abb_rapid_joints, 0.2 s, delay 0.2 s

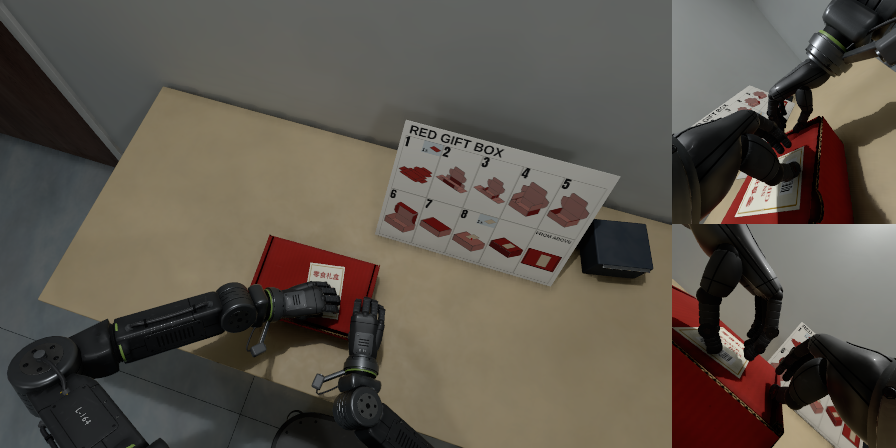R joints 5 10 -60 117 123 66 -118, 431 37 93, 67 5 -74, 74 5 67, 14, tips 13 26 103, 18 53 105, 3 53 105, -10 54 102, -23 55 92. L joints 49 66 -78 121 92 -17 -33, 414 107 93, 16 -38 -91, -37 83 -42, 22, tips 14 -24 104, 18 -58 105, 4 -58 105, -11 -59 102, -23 -60 92. Torso joints 708. Base. Camera 220 43 1027, 38 8 -92, 21 -98 0
T_ROB_R: MoveAbsJ [5.0,10.3,-59.6,117.2,123.0,65.9,-118.2], vmax, fine, tool0;
T_ROB_R: g_MoveTo 13.9;
T_ROB_R: Set_thumb [13.4,26.5,103.4];
T_ROB_R: Set_index [17.7,53.2,105.3];
T_ROB_R: Set_middle [3.2,52.8,105.5];
T_ROB_R: Set_ring [-10.2,53.8,102.1];
T_ROB_R: Set_little [-22.8,55.2,91.9];
T_ROB_L: MoveAbsJ [49.0,66.2,-78.3,121.3,92.5,-17.5,-33.3], vmax, fine, tool0;
T_ROB_L: g_MoveTo 21.7;
T_ROB_L: Set_thumb [14.4,-23.6,104.3];
T_ROB_L: Set_index [18.1,-57.6,105.1];
T_ROB_L: Set_middle [3.7,-58.2,105.5];
T_ROB_L: Set_ring [-10.6,-58.7,102.2];
T_ROB_L: Set_little [-23.1,-60.3,91.7];
Set_torso [707.9];
Set_base [0.0,0.0,0.0];

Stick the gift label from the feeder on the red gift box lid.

T_ROB_R: MoveAbsJ [5.1,10.3,-59.6,116.7,123.0,65.8,-118.1], vmax, fine, tool0;
T_ROB_R: g_MoveTo 25.7;
T_ROB_R: Set_thumb [13.1,14.2,105.5];
T_ROB_R: Set_index [17.7,52.6,105.3];
T_ROB_R: Set_middle [3.2,52.9,105.5];
T_ROB_R: Set_ring [-10.2,53.1,102.2];
T_ROB_R: Set_little [-23.6,54.7,92.1];
T_ROB_L: MoveAbsJ [48.3,66.2,-77.7,120.2,95.9,-17.6,-37.2], vmax, fine, tool0;
T_ROB_L: g_MoveTo 33.1;
T_ROB_L: Set_thumb [6.4,-12.6,104.3];
T_ROB_L: Set_index [18.1,-57.3,105.2];
T_ROB_L: Set_middle [2.9,-57.7,105.8];
T_ROB_L: Set_ring [-10.9,-58.2,102.3];
Set_base [0.0,0.1,0.0];
